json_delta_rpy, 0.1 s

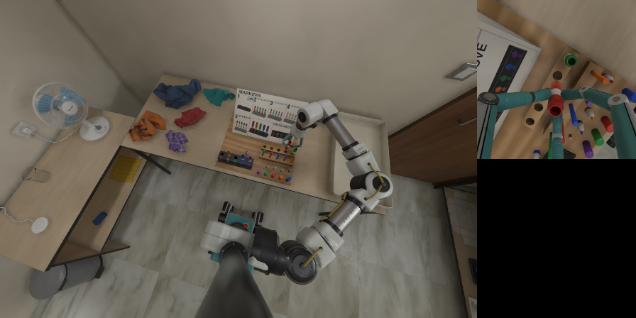R 607 -151 145, 1 0 -100, -100 -3 -1, 15, tips 0 -15 198, 11 7 198, -12 8 199. Base. Camera 115 8 999, 34 11 -93, 29 -96 -1

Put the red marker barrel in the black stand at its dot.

{"arm": {"position": {"x": -6.4, "y": 19.4, "z": 11.4}, "grip": 0.00, "middle": {"middle_x": 0.0, "middle_y": -1.1, "middle_z": -0.5}}}
